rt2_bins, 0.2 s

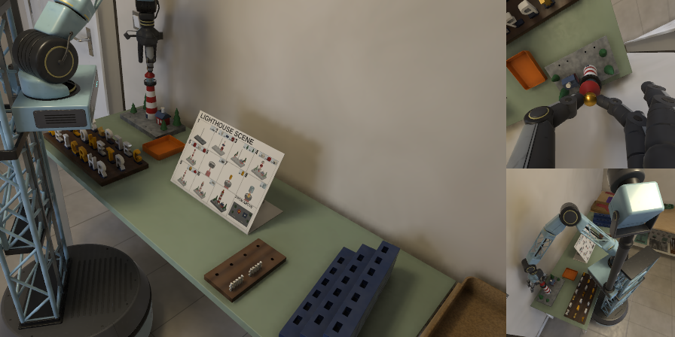R 366 600 282, 0 0 -100, -8 100 0, 19, tips 0 -23 175, 30 96 176, 0 19 177, -30 95 176. Base. Camera 331 -1312 951, 24 81 -54, 97 -24 8

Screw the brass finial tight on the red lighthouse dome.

0 127 128 129 128 128 140 247 128 122 130 128 128 128 128 135 131 128 128 128 128 128 128
